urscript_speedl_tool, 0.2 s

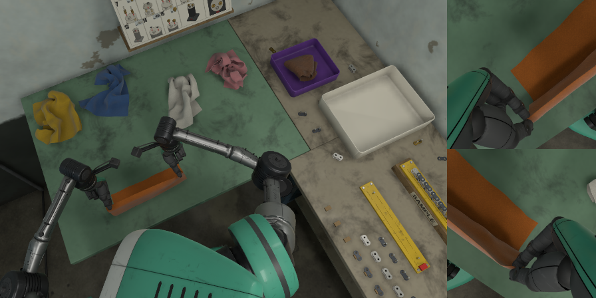R -157 1113 385, 34 74 -57, -39 67 64, 0, tips 15 40 126, 17 53 126, 6 45 63, -11 43 56, -22 42 51. L -377 1113 274, 24 74 -62, 27 -67 -69, 0, tips 15 -39 123, 17 -54 125, 6 -45 63, -10 -43 56, -22 -42 51. Base. Camera 2042, 0 92 39, 100 0 0

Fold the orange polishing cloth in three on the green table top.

speedl(in_tool([0.002, 0.010, 0.033, 0.00, 0.00, 0.00]), a=5) # right
rq_move(255) # right
set_thumb([0.000, 0.000, 0.000]) # right
set_index([0.000, 0.000, 0.000]) # right
set_middle([0.000, 0.000, 0.000]) # right
set_ring([0.000, 0.000, 0.000]) # right
set_little([0.000, 0.000, 0.000]) # right
speedl(in_tool([0.002, -0.008, 0.032, 0.00, 0.00, 0.00]), a=5) # left
rq_move(255) # left
set_thumb([0.000, 0.000, 0.000]) # left
set_index([0.000, 0.000, 0.000]) # left
set_middle([0.000, 0.000, 0.000]) # left
set_ring([0.000, 0.000, 0.000]) # left
set_little([0.000, 0.000, 0.000]) # left
set_base([0.000, 0.000, 0.00])
